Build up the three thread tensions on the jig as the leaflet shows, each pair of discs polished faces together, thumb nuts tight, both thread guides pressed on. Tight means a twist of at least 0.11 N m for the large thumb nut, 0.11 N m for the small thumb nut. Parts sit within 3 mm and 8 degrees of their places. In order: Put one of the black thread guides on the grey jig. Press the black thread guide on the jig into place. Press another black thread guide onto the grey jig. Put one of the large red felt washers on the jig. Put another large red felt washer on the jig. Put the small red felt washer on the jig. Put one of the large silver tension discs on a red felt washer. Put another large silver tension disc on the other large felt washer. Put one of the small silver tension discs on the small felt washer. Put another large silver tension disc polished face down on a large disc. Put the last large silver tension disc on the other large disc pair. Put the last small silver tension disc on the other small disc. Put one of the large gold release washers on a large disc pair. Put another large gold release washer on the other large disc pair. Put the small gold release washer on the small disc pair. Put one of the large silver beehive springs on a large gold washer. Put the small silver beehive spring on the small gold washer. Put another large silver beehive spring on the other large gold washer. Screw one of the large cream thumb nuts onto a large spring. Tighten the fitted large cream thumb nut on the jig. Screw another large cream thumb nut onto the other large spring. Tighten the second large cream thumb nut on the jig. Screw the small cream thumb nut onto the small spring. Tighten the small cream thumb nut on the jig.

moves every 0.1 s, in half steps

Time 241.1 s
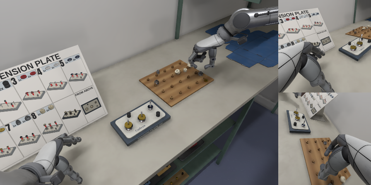C543 R560623419498600496402499517015t516529622i518573624m506547580r489543571e650545367 L446634320537589526531515406104t509510633i525388635m506387635r489387631e405571204

R565504546509492496500
R556526540507494497500
R544548531505496497500
R527560517
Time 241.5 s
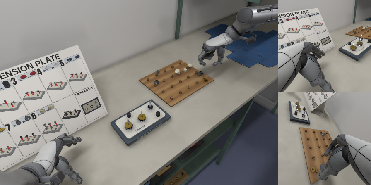C543 R571627427499600500401499513015t516529622i518573624m506547580r489543571e651546367 L446634320537589526531515406104t509510633i525388635m506387635r489387631e405571204

R509556504
R499546496
R495532495e491512512
R497520495502500500500
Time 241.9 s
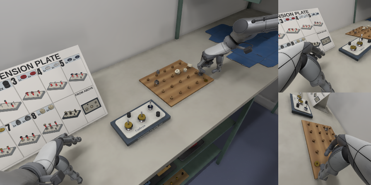C543 R573639429500600500401500513015t516529622i518573624m506547580r489543571e650550369 L446634320537589526531515406104t509510633i525388635m506387635r489387631e405571204

R499512496
R501512496
R499508498
R499506498
